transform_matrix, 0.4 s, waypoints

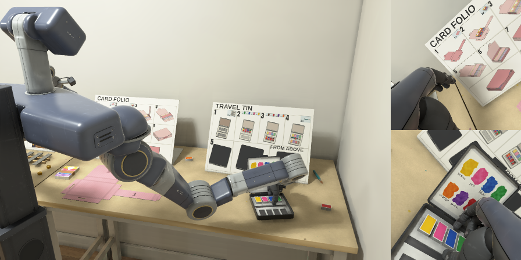R 572 -418 25, 9 7 -99, 81 57 12, 23, tips 15 20 124, 15 73 125, 7 43 71, -10 42 62, -21 40 56. L 427 420 238, 0 0 -100, -97 -25 0, 96, tips 15 12 123, 21 -106 124, 4 -106 125, -13 -107 122, -28 -104 102. Base. Camera -427 -725 695, 79 49 -37, 53 -85 -2
right matrix: -0.575 0.813 0.094 0.572 0.818 0.571 0.068 -0.418 0.002 0.115 -0.993 0.025; gripper: 0.023; thumb: 0.015 0.020 0.124; index: 0.015 0.073 0.125; middle: 0.007 0.043 0.071; ring: -0.010 0.042 0.062; little: -0.021 0.040 0.056
left matrix: 0.248 -0.969 -0.004 0.427 -0.969 -0.248 -0.005 0.420 0.004 0.005 -1.000 0.238; gripper: 0.096; thumb: 0.015 0.012 0.123; index: 0.021 -0.106 0.124; middle: 0.004 -0.106 0.125; ring: -0.013 -0.107 0.122; little: -0.028 -0.104 0.102
base: 0.000 0.000 0.000

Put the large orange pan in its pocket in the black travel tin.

right matrix: -0.572 0.816 0.087 0.570 0.820 0.568 0.068 -0.417 0.006 0.111 -0.994 0.041; gripper: 0.025; index: 0.015 0.076 0.125; middle: 0.007 0.043 0.072; ring: -0.010 0.041 0.064; little: -0.021 0.040 0.058
left matrix: 0.248 -0.969 -0.004 0.427 -0.969 -0.248 -0.006 0.420 0.005 0.005 -1.000 0.238
